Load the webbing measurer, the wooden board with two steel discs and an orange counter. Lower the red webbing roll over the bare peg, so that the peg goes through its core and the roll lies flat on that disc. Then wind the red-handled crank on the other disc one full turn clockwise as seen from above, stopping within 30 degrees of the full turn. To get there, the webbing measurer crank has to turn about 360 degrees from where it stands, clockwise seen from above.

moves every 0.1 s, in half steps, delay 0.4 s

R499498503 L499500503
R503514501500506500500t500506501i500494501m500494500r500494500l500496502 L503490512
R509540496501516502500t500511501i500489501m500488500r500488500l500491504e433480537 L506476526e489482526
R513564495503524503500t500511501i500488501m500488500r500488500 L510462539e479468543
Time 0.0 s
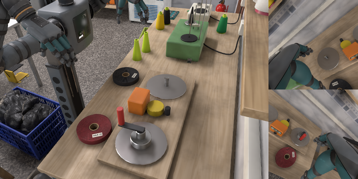C540 R434586394500600500593500464096t515488623i521606624m504606625r487607622l472604602e376592395 L491587466500600500407500536096t515512623i521394624m504394625r487393622l472396602e489558537

R517580493503530503500t500511500i500490500m500489500r500489500l500496502 L516452548e478470546
R521590489503534501500t500513501i500494501m500497500r500495500l501495502 L516456543e485482537
R525594487503536501500t500501500i500500499m500498500r500499500l501495502 L515466535e487488527
R523594488503536503500t500505500i500498500m500498500r500499500 L509478522e490492517
R521594489503536503500t501520498i500490500m500493500
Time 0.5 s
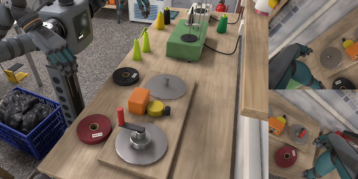C540 R436596392498600502587503451079t515500624i521593626m504594625r488594622l472596606e365589401 L493581472500600500407500536096t515512623i521394624m504394625r487393622l472396602e487554542

R521594489503536501500t500499500i500499500m500498500r500498500 L497498503
R521592489503534501500l500498501
R521592489503534503500
R521592489503536503500
R521592489503536503500l500501500
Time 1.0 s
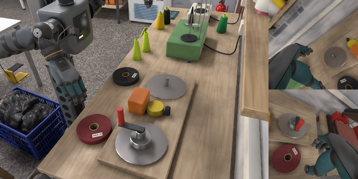C540 R443623388496600506566507425053t516517624i521584626m504587625r488590622l473591608e361587404 L495575478500600500407500536096t515512623i521394624m504394625r487393622l472396602e484551549

R521590487503534503500
R518578490501530502500
R513562495501524502500
R507536497501514502500
R502512499500506500500
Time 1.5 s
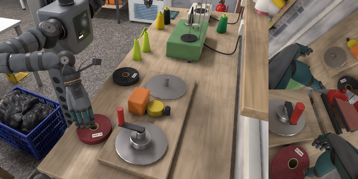C540 R449649385496599512538513408068t515505625i521588625m504588625r488589622l473590609e372591397 L495575478500600500407500536096t515512623i521394624m504394625r487393622l472396602e484551549

R499500503
hold
hold
hold
hold
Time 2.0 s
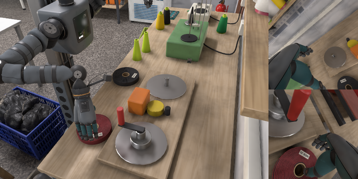C540 R452660383497599514523514404068t515505625i521588625m504588625r488589622l473591609e381598393 L495575478500600500407500536096t515512623i521394624m504394625r487393622l472396602e484551549

R499496503 L498500505
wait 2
R499502503
R499520503
R501538502
R501542502
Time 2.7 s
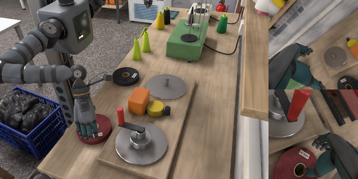C540 R452660383497599514523514404068t515505625i521588625m504588625r488589622l473591609e381598393 L495575478500600500407500536096t515512623i521394624m504394625r487393622l472396602e484551549

R499534503
R499530503
R500528504
R499516503
hold
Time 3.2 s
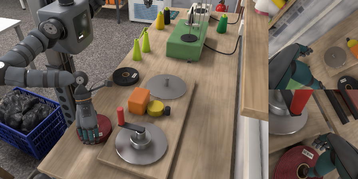C540 R452667383497599514523514404068t515505625i521588625m504588625r488589622l473591609e382600393 L495575478500600500407500536096t515512623i521394624m504394625r487393622l472396602e484551549

hold
Ri500497500m500497500r500497500l500497500
Rt500506500i500492500m500492500r500492500l500492500
Rt500510500i500489500m500489500r500489500l500493500
Rt500510500i500499500m500500499r500495500l500495500
Rt500501500i500499500m500500499r500497500l500497500
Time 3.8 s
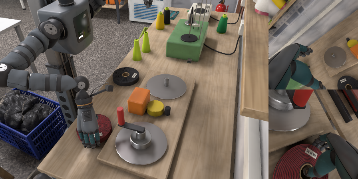C540 R452672383497599514523514404068t515505625i521588625m504588625r488589622l473590609e383601392 L495575478500600500407500536096t515512623i521394624m504394625r487393622l472396602e484551549

Rt501518498i500491499m500495499
Rt503534493i499480497m500489499
Rt503542488i499476496m500488498
Rt503540488
R499500503t503543486i500471494m501482497r500493499l500495500
Rt503542486
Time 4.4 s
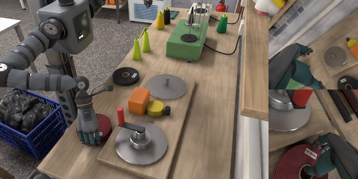C540 R452672383497599514523514404055t515512625i521582625m504582625r488579622l473580609e383601392 L495575478500600500407500536096t515512623i521394624m504394625r487393622l472396602e484551549

Rt502538489i499473495m501483497r500494499l500496500
Rt501533491i499478496m500487497
R500494504t500526495i500483498m500489498r500497500
R498472505t500518497i500487498m500492498r500498500
R500442504t499515498i500489499m500493499
R506416510500496500500t499514498i500490499
